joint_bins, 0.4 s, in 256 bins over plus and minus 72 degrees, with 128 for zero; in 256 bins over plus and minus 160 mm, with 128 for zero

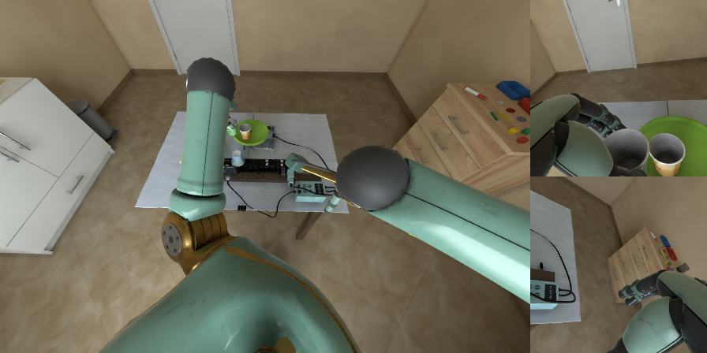R joints 142 0 85 99 104 82 -82, 323 64 1074, 0 0 -100, 100 0 0, 81, tips 13 -10 103, 18 89 104, 3 89 105. L joints 136 24 -55 104 -53 32 104, 366 519 932, 52 -12 -85, -22 -97 0, 40, tips 13 -12 105, 18 -65 105, 3 -65 105. Torso joints 655. Camera 103 55 1382, 37 39 -85, 73 -69 0

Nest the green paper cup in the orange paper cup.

128 128 128 128 128 128 128 255 128 128 128 128 128 128 128 128 128 124 134 144 105 115 107 143 122 128 128 128 128 128 128 128 128 128 128
